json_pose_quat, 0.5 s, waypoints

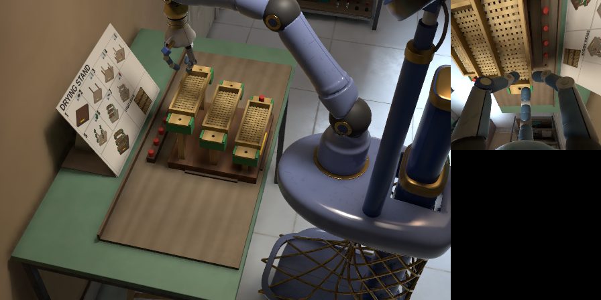R 583 -82 270, -7 0 -100, 85 -52 -6, 26, tips 0 -21 147, 18 10 146, -18 11 147. Base. Camera -33 1188 1420, 24 -63 -74, -93 -36 0
{"arm": {"position": [0.583, -0.082, 0.270], "rotation": [0.018, -0.870, -0.491, 0.032], "gripper": 0.026, "thumb": [0.000, -0.021, 0.147], "index": [0.018, 0.010, 0.146], "middle": [-0.018, 0.011, 0.147]}, "base": [0.000, 0.000, 0.000]}

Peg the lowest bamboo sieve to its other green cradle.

{"arm": {"position": [0.659, -0.048, 0.194], "rotation": [0.011, -0.885, -0.463, 0.050]}}
